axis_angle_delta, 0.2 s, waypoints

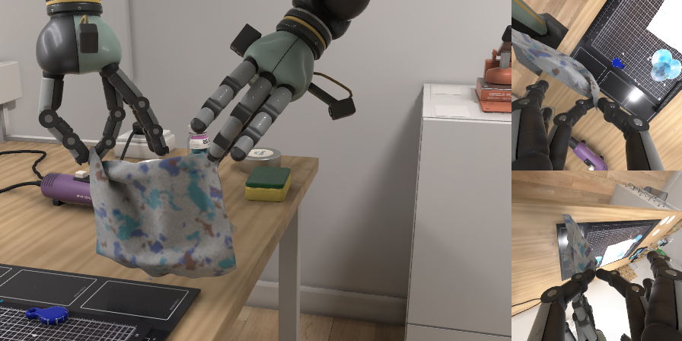R 206 352 183, -6 71 -70, -82 36 44, 0, tips 0 -12 144, 23 80 144, 0 6 145, -23 80 144. L 317 460 174, -18 3 -98, 21 98 -1, 0, tips 0 9 145, 23 -77 145, 0 -5 148, -23 -78 145. Camera -371 639 366, 82 -48 -31, -50 -86 -1

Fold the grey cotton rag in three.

right position: -0.7 0.6 -0.2; rotation: 0.72 0.55 0.41 1.2; thumb: 0.0 0.4 -0.2; index: 0.0 0.0 0.0; middle: 0.0 -0.5 -0.2; ring: 0.0 0.0 0.0
left position: -0.6 0.7 -0.1; rotation: 0.68 0.72 0.10 0.5; thumb: 0.0 -2.4 -1.3; index: 0.0 0.0 -0.1; middle: 0.0 3.6 -2.5; ring: 0.0 0.0 0.0
